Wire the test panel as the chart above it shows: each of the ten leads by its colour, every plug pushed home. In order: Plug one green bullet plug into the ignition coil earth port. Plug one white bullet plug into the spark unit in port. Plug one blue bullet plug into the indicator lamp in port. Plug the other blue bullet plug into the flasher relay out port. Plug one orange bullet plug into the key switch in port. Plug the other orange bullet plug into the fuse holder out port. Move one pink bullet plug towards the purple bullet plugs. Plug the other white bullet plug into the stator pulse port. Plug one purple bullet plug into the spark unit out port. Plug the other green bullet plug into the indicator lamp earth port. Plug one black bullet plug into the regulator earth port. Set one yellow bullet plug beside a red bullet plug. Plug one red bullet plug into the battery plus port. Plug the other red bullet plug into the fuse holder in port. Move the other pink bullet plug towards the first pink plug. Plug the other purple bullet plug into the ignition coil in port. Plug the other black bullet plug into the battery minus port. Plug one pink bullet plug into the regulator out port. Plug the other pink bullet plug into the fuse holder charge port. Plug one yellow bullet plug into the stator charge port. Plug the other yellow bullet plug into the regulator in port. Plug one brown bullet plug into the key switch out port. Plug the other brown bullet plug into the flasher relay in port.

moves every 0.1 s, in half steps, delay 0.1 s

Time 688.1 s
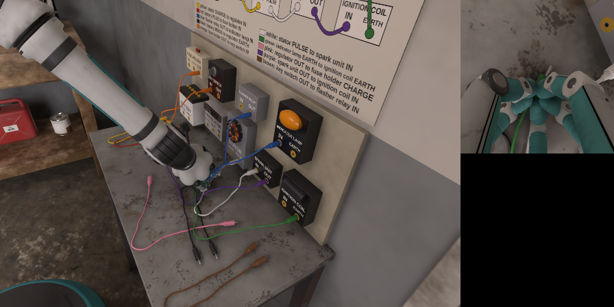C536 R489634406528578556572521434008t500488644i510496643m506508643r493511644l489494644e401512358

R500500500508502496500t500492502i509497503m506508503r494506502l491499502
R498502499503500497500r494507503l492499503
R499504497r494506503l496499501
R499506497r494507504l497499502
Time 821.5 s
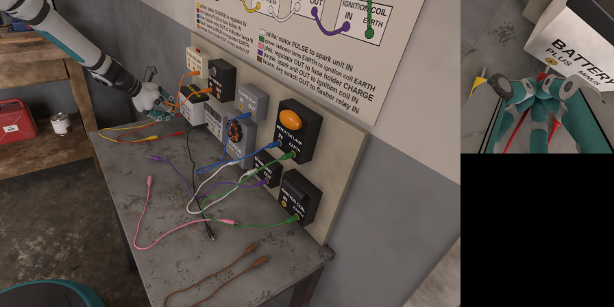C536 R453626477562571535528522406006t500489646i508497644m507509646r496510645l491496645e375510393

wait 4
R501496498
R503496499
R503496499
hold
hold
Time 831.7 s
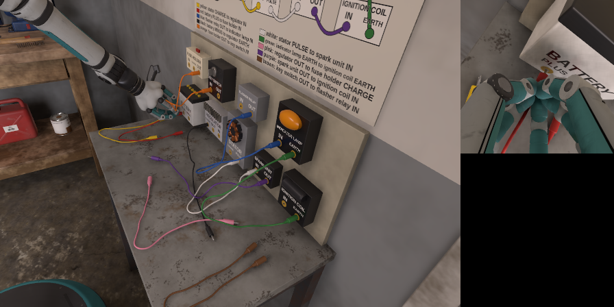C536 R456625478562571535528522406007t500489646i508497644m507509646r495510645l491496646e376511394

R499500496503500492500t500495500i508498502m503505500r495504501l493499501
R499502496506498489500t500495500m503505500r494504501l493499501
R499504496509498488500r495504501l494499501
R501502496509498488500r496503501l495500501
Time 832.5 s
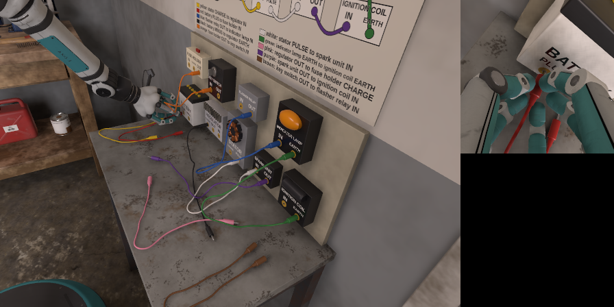C536 R456626478570558541533525409020t500483647i516495646m511514646r489515646l482495647e376512395

R501498498l501500500
Rt500502500i499500500m499499500r501499500l502500500
Rt500505500i496501500m497497500r503496500l505502500
Rt500505500
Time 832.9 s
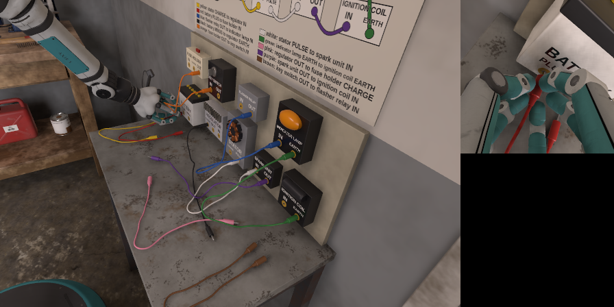C536 R456626478571557542533525409018t500484647i516495646m510514646r490514647l484495647e377512396

Rt500505500i495502500m497496500r503496500l505502500
Rt500505500i495502500m497496500r500500499l500500499
Rt500505500i495502500m497496500r499500499
Rt500506499i494502499m497495499l499500499
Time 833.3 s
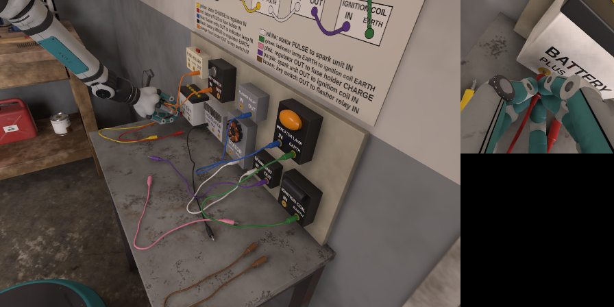C536 R456626478571557542533525409010t500489647i512497647m507510647r492513647l486495647e377512396

Rt500500499i492502501m497494500
Ri491502501m498495501
Ri490503499m500498499
Rt500505498i492502495m497494496r502497498l503501498
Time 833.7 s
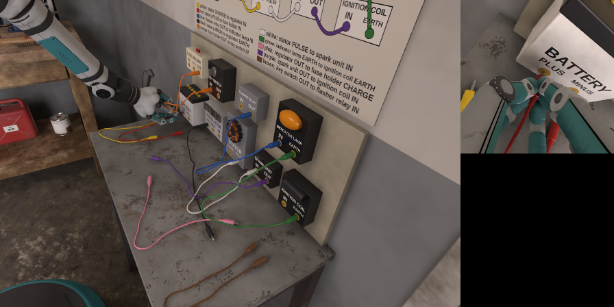C536 R456626478571557542533525409009t500489647i509497651m505509649r490513647l484495647e377512396

Rt500508497i488504492m494490493r505493496l508503496
Rt500511494i483505488m492486490r508490493l512504493
Rm492486490r508490493l513505493
Ri483505489
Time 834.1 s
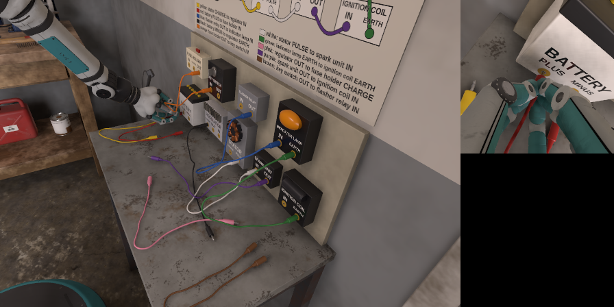C536 R456626478571557542533525409005t500491646i508498650m503508647r492512646l486494646e377512396

Rt500509495
R499498497499500502500
R501496498496500505500
R503494499
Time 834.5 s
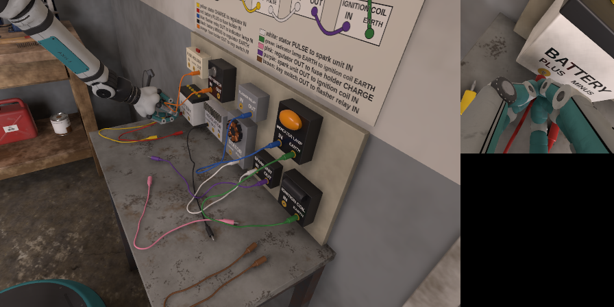C536 R456626478570558541533525409003t500492646i508498649m503508647r495511645l487494646e377512396

R504496499499500502500
R506498500
R508498503
R508496503
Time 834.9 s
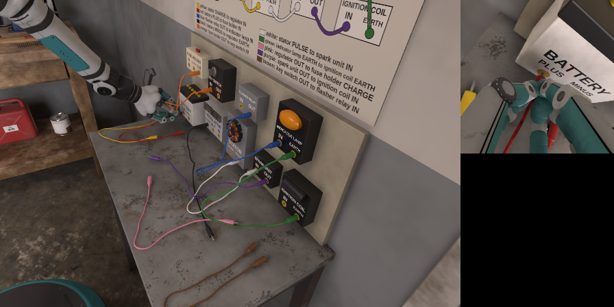C536 R457625479569560541533524409003t500492646i508498649m503508647r495511645l487494646e377512395

R510496502
R511496504
R513494505
R513494505
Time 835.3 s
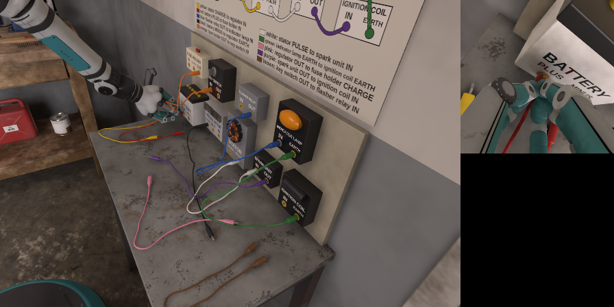C536 R457625479569560541533524409003t500492646i508499649m502508647r494511645l487494646e377512396

R511494504
R509496503
hold
hold
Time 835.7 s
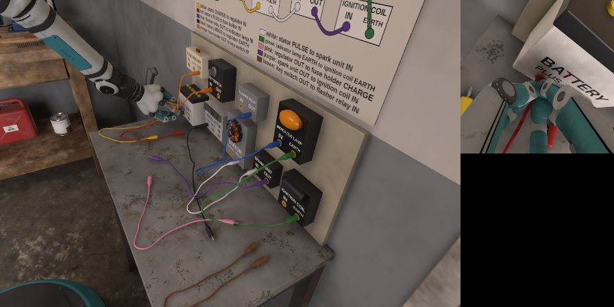C536 R458625479569560540533524409003t500492646i508499649m502508647r494511645l487494646e377513396

R504496499
R501496496
R498496495
R494496494
Rt500507496i485503491m495488493r503493496l509505495
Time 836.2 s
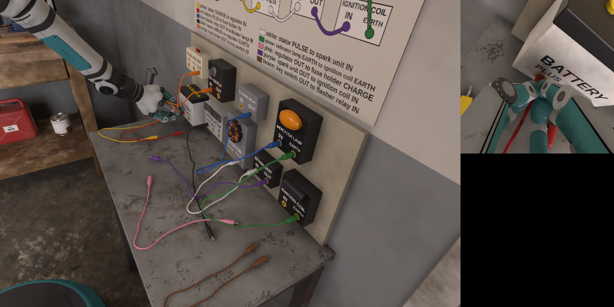C536 R458625479569560541533524409003t500492646i508499649m502508647r494511645l487494646e377512395

R496496494t500506497i486503492m496489494r502494497l507505495
R498496495t500507496i485503491m495488493r503493496l508505495
Rt500508496i484504491m494487492r504492496l510506494
Ri483504490r504492495l510506494
Rt500503497i489502493m498492494r502495497l506505496
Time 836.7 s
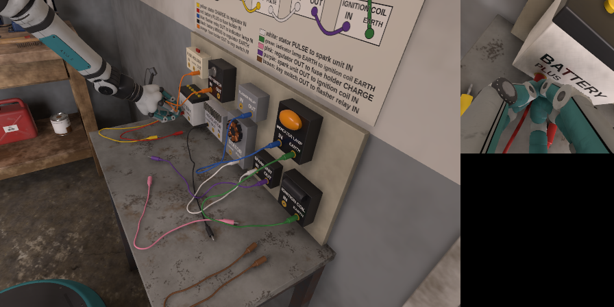C536 R457625479569560541533524409002t500492646i508499649m502508647r494510645l488493646e377512395

R495498496t500500499i496500496m501497498r501496500l504504499
R494496494t500493500i505497497m506504499r497501501l498502500
R490492492t500496501i502498498m504502500r499499501l500503501
R488484491t500494500i504498498m505504500r497502500l497502500
R487480489t500498501i502499499m503502501r498501501l499502500
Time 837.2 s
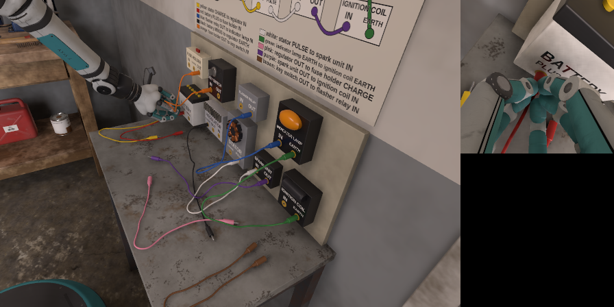C536 R456624478569560541533524409009t500488646i512496647m506510646r493511646l487494647e376511394

R487480489t500495501i505498500m504504501r497504501l496499500
R485484488499500502500t500493500i507498500m505506500r496506500l493498500
R482484485t500491500i509497500m506508500r494508500l491497500
R480484480499500504500t500493500
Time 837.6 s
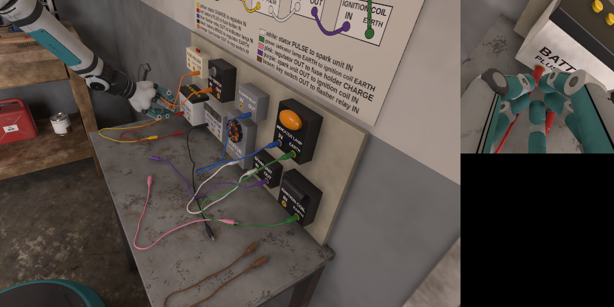C536 R453621476569560541532524409019t500482647i517495647m510514647r490514647l483495647e373508391

R485488471494500511500r497504500
R495496466491500514500l498499500
R508506467493500512500
R517514470497500509500
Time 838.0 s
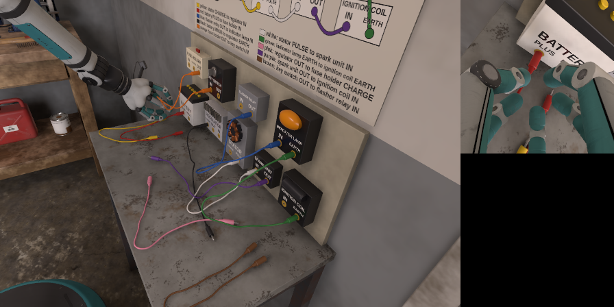C536 R450619471565566538531523408033t500475647i523493646m514519647r485520646l477493647e371505386

R522516474495500507500
R522516474495502507500
R521514476498502506500
R518512479499500504500
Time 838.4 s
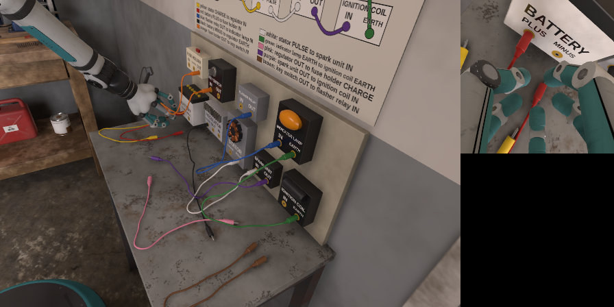C536 R454622465561571536529522407034t500475647i523492646m514520647r485520646l476492646e374505385

R515508482497500503500
R509506486
R503502491499500502500
hold
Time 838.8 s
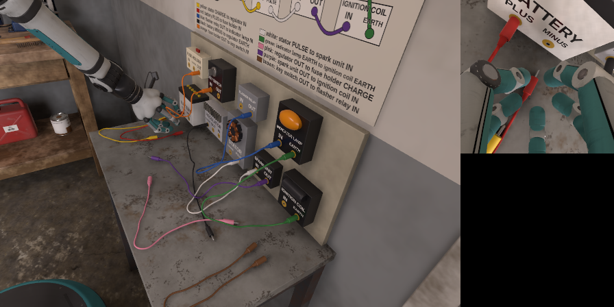C536 R457625462559573534528521406034t500475647i523492646m514520647r485520646l476492646e376506385

hold
R501498498
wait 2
Rt500502500i499500500m499499500r501499500l501500500
R503502499t500504500i497501500m498497500r502497500l504501500
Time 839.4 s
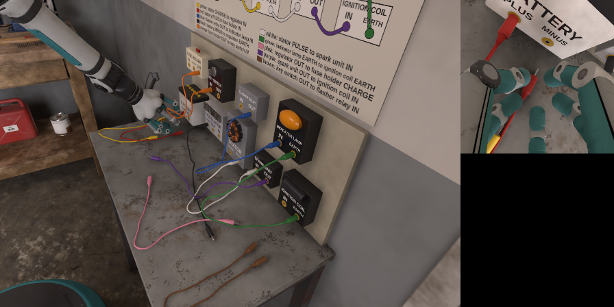C536 R457625461559573534528521406034t500475647i523492646m514520647r485520646l476492646e376506385

R504506499500502500500t500504498i496501498m497496498r503496498l504501498
R504508499t500502500i499500500m499499500r501499500l501500500
R504508499t500501500i499500500m500499500l501500500
R505508498502502501500t500503499i496502499m497496499r502497499l504501499
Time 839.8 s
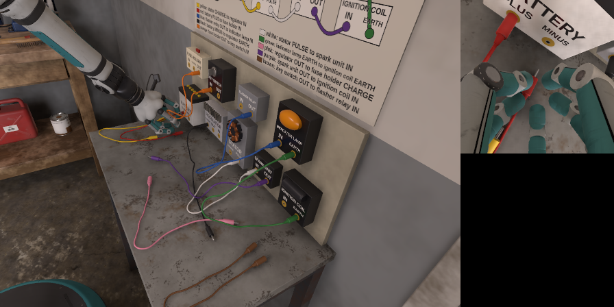C536 R458627462559573534527521406027t500479646i521493646m512517646r487518646l479493646e377507386

R503508497t500500501i499500500m500500501r501499500l501500500
R503508499500502500500t500499501i500500501m500501501r500499501l500500501
R503510499
R503510499
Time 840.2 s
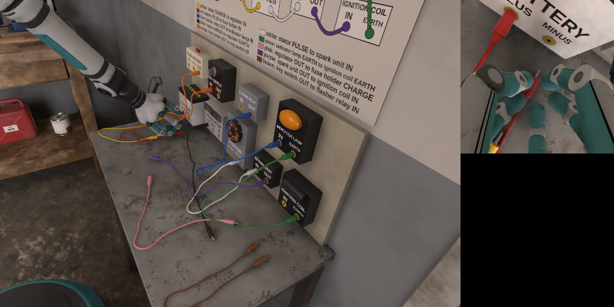C536 R459629462559573533526521406025t500479647i520494646m512516647r488517646l480493646e378508387

R503510499
R503510499
R501508498
R501506498
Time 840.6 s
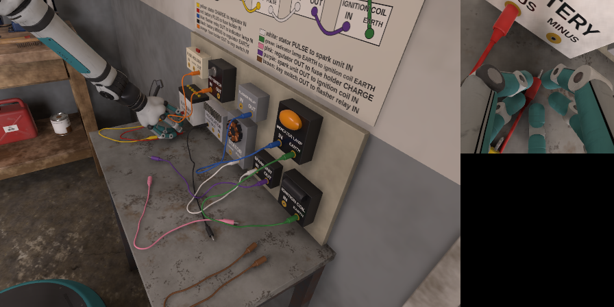C536 R459632462559573533526521406026t500479647i520493647m512517647r487517647l480493647e379509389

R501506498
R501506496
R499506496
R499506496r500501500
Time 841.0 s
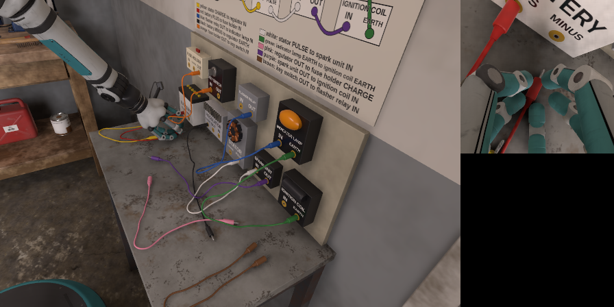C536 R459633462560573533526521406025t500479647i520493647m512517647r488516646l481493647e380510390

R499506497
R501506498r498502501
R501506498l496502501
R501508498r496503502
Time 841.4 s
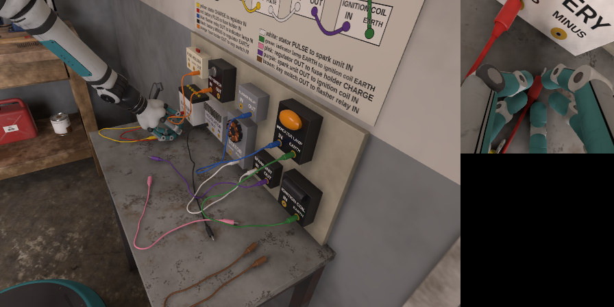C536 R459634462560573533526521406024t500479647i520493647m512517647r491515645l483493645e380510390

Rl494502502
Rr494504503
R503506497r493504504l492502503
Rr492504504l491503504
Rt500501500i499500500m500499500
R501508498t500505500i496501500m498496500r498500502l499503502
R501512498t500506500i495502500m497495500r500498502l502503502
Rt500506499i495502499r500497501l502503501
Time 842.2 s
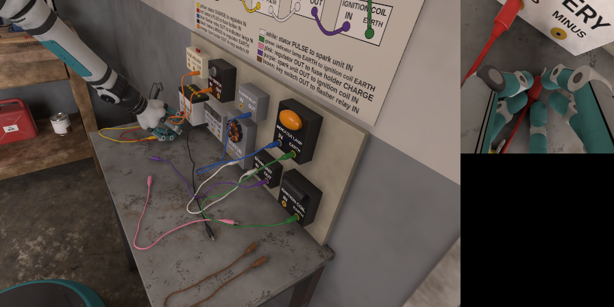C536 R459634462559573533526521406022t500481647i519494647m512516647r491515645l484493646e380510390

Rt500506500i494502500m496495500r499497502l501503502
Rt500503499i497501499m498498499l499502501
Rt500505498i495502497m496495497r499497499l502503499
Rt500509496i490503495m493491494r503492496l508505496
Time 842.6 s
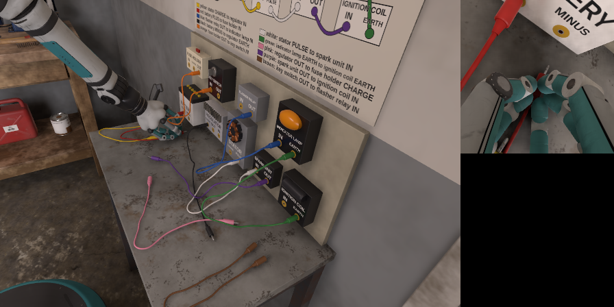C536 R459635462559573533526521406011t500486648i513496647m509511648r495511646l490494646e381511390

Rt500511494i489504493m491489492r504490494l510506494
Ri490503495
R503502499t500509495
hold
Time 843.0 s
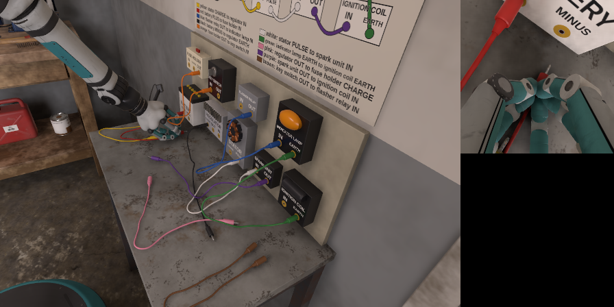C536 R459635462559573533526521406007t500489646i509497644m507509646r496510645l491495645e381511390

R501500498i492503495
R501498498
R501496498
R501494498
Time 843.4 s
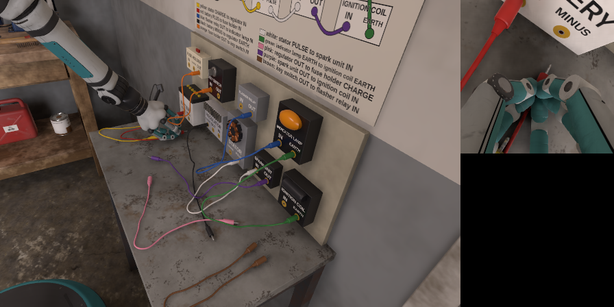C536 R459635462559573533526521406007t500489646i508497644m507509646r496510645l491495645e381511390

R501492498
R501490498
R499490497t500507496i494502497m494492495r503492496l508504496
R497490497t500508496i493503496m493491494r504491495l509505495
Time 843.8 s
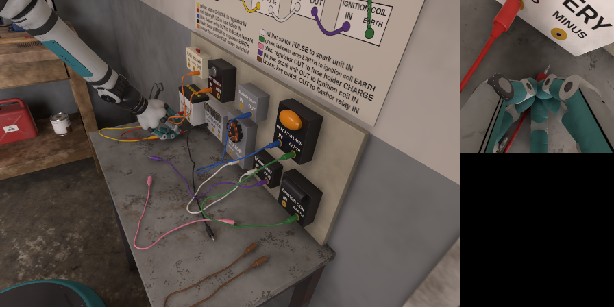C536 R459634462559573533526521406007t500489646i508497644m507509646r496510645l491495645e380510390

R495490496t500508495i492503495l510505494
R495488496t500509495m492490493r504490494
R495488496
R495490496
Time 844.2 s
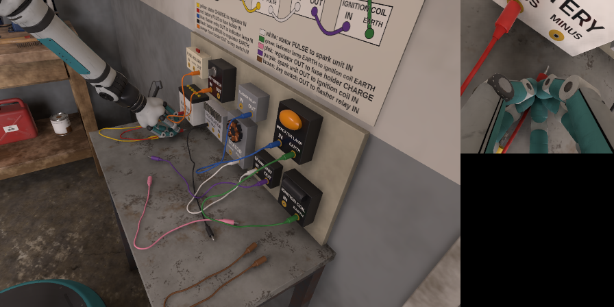C536 R459632462560573533526521406007t500489646i508497644m507509646r495510645l491495646e379509389

R497494497
R499496497i492503495
hold
hold
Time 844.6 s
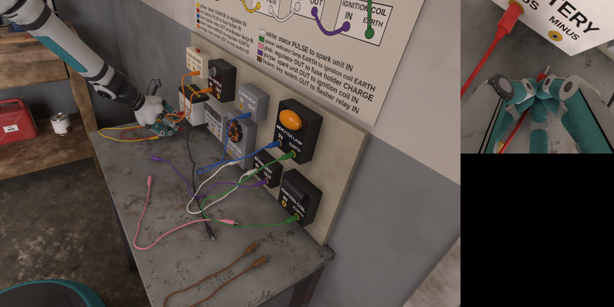C536 R458631462560573533526521406006t500489646i508497644m507509646r495510645l491495646e378508388

hold
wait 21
R496490501
R489480502501498498500
R481468506r505490494
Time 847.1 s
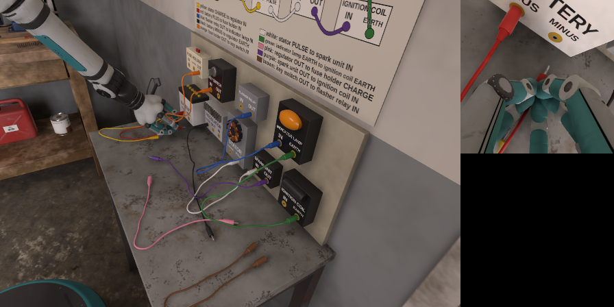C536 R457629462560573533526521406006t500489646i508497644m507509646r495510645l491495646e378508388

R476460506501498498500
R472458507501496498500
R472456507503496499500
R473456509
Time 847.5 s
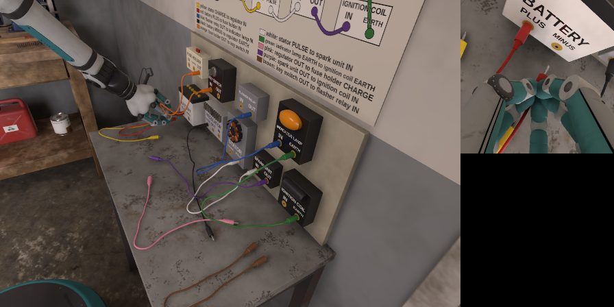C536 R452621464560572535529521407006t500489646i508497644m507509646r495510645l491495646e373505384

R478458513
R481458517
R483456517
R484456515
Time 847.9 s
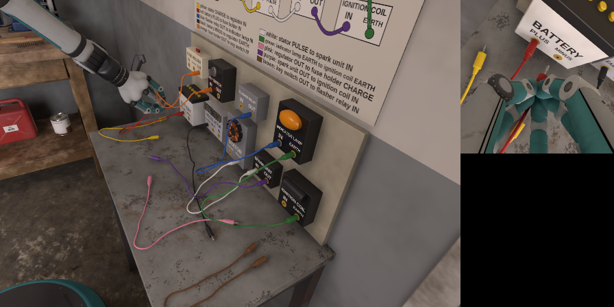C536 R447612468560572536529522407006t500489646i508497644m507509646r495510645l491495646e368501380

R482454515
R481454517
R483454517
R497454514
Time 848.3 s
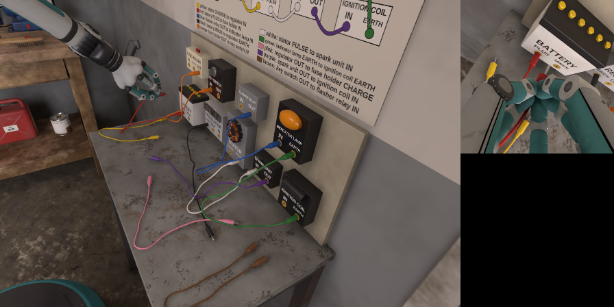C536 R443602472560572536529522407006t500489646i508497644m507509646r495510645l491495646e364499377

R513454511
R520454509501500498500
R521452507
R521452507
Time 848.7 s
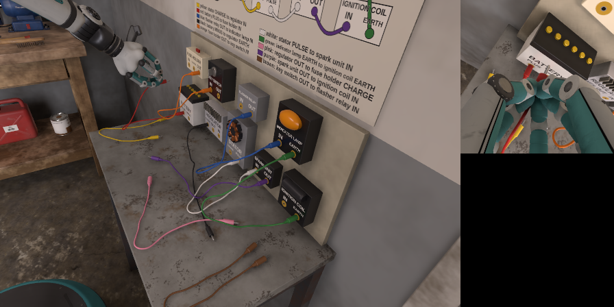C536 R445593475560571536529522407006t500489646i508497644m507509646r495510645l491495646e363499376

R523454508
R529464508
R537474509
R540484512
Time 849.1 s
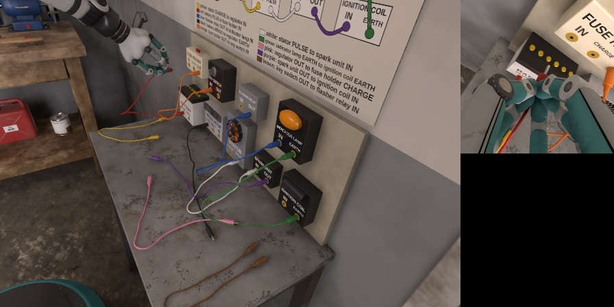C536 R451584477560571536529522407006t500489646i508497644m507509646r495510645l491495646e363499375

R536490513501502498500
R526494509
R518494504
R510496502
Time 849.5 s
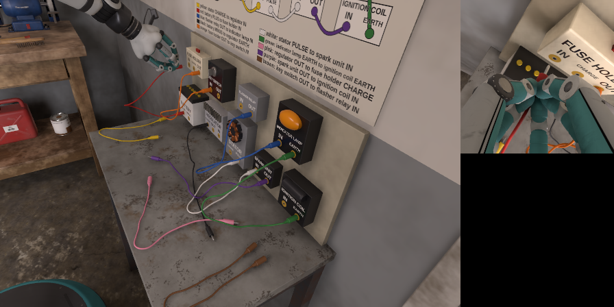C536 R458583480561571535529521407006t500489646i508497644m507509646r495510645l491495646e367501379

hold
hold
hold
hold
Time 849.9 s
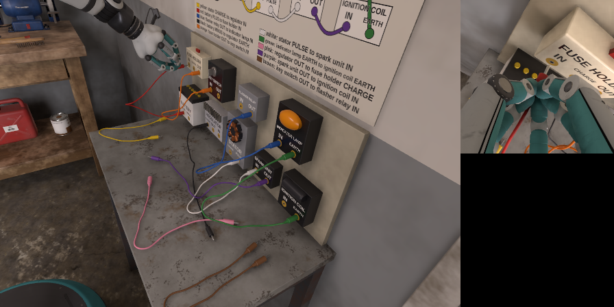C536 R459583481561571535529521407006t500489646i508497644m507509646r495510645l491495646e368501380

hold
hold
R499498496
hold
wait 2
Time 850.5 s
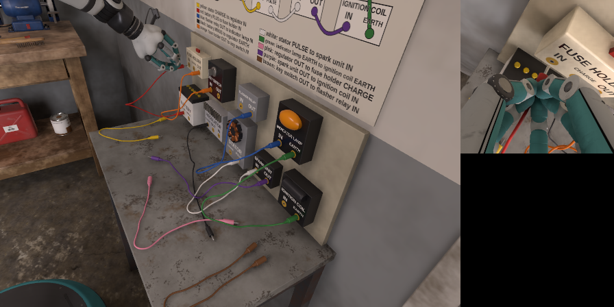C536 R459583481561571535529521407006t500489646i508497644m507509646r495510645l491495646e368501379

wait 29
R503496499
R506496500
R505496498
hold
hold
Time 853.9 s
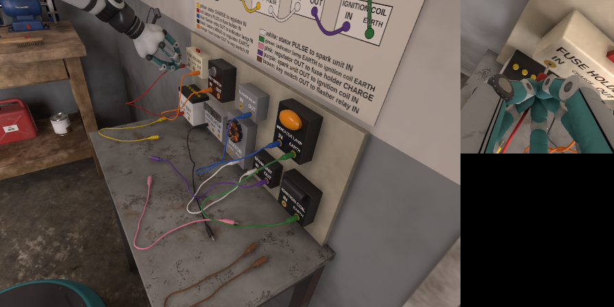C536 R460582481561571535529521407006t500489646i508497644m507509646r495510645l491495646e368501380

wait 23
R501498498
hold
R503498499
R503498499
R503498499
